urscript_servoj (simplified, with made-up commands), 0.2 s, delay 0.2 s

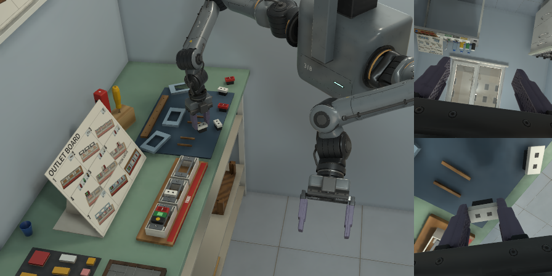R joints 74 90 -107 119 -62 -15 32, 275 -456 102, -1 -1 -100, -99 11 1, 42. L joints 143 47 -147 129 -81 -39 -156, 511 431 420, 66 56 -50, -64 77 0, 94. Torso joints 603. Base. Camera 1185 1032 1403, -42 -66 -62, -82 57 -7
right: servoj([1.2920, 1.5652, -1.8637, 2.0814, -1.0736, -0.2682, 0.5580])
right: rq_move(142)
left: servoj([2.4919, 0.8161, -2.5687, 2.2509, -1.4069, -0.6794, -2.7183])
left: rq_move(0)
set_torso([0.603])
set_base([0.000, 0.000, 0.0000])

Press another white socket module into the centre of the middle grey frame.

right: servoj([1.4193, 1.3012, -1.9076, 2.0012, -1.1518, -0.2261, 0.9973])
right: rq_move(169)
left: servoj([2.4897, 0.8158, -2.5696, 2.2511, -1.4063, -0.6814, -2.7168])
set_torso([0.604])
set_base([0.000, 0.000, 0.0001])
